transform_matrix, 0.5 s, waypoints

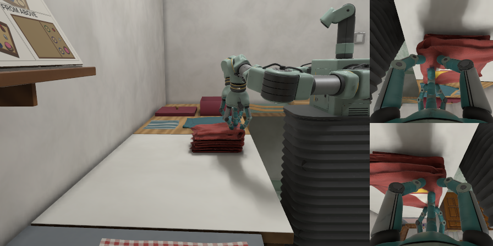R 454 -66 111, -1 27 -96, -88 46 13, 28, tips 0 -22 146, 19 11 147, -19 11 146. L 451 65 111, 0 -26 -97, 86 49 -13, 28, tips 0 22 147, 19 -11 146, -19 -11 147. Base. Camera 591 1302 368, 5 -98 -20, -100 -5 -2
right matrix: -0.477 -0.879 -0.009 0.454 -0.848 0.458 0.265 -0.066 -0.229 0.134 -0.964 0.111; gripper: 0.028; thumb: 0.000 -0.022 0.146; index: 0.019 0.011 0.147; middle: -0.019 0.011 0.146
left matrix: -0.507 0.862 -0.002 0.451 0.833 0.489 -0.258 0.065 -0.221 -0.133 -0.966 0.111; gripper: 0.028; thumb: 0.000 0.022 0.147; index: 0.019 -0.011 0.146; middle: -0.019 -0.011 0.147
base: 0.000 0.000 0.000

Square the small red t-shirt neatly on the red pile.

right matrix: -0.483 -0.875 -0.002 0.453 -0.846 0.466 0.258 -0.066 -0.225 0.126 -0.966 0.096; index: 0.019 0.011 0.146
left matrix: -0.506 0.862 0.000 0.452 0.833 0.489 -0.261 0.063 -0.225 -0.132 -0.965 0.096; thumb: 0.000 0.022 0.146
